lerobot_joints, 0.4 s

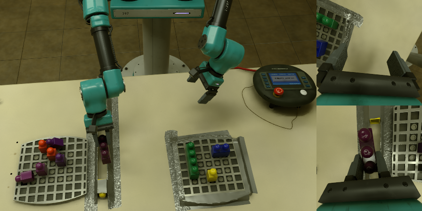R joints -3 66 56 -27 26 5, 923 -215 99, 56 12 -82, 21 -98 0, 31. L joints -7 50 74 10 47 -73, 761 134 181, 16 -48 -87, -95 -31 0, 94. Camera 1503 -39 1168, -56 2 -83, 2 100 1
{"right_j1.pos": -2.8, "right_j2.pos": 66.2, "right_j3.pos": 56.2, "right_j4.pos": -26.7, "right_j5.pos": 26.1, "right_j6.pos": 5.5, "right_grip.pos": 33, "left_j1.pos": -7.2, "left_j2.pos": 49.5, "left_j3.pos": 73.6, "left_j4.pos": 10.2, "left_j5.pos": 47.2, "left_j6.pos": -73.0, "left_grip.pos": 100}

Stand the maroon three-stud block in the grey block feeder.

{"right_j1.pos": -2.2, "right_j2.pos": 69.9, "right_j3.pos": 51.8, "right_j4.pos": -34.4, "right_j5.pos": 26.8, "right_j6.pos": 17.5, "right_grip.pos": 0, "left_j1.pos": -7.1, "left_j2.pos": 49.6, "left_j3.pos": 73.6, "left_j4.pos": 10.2, "left_j5.pos": 47.2, "left_j6.pos": -73.0, "left_grip.pos": 100}
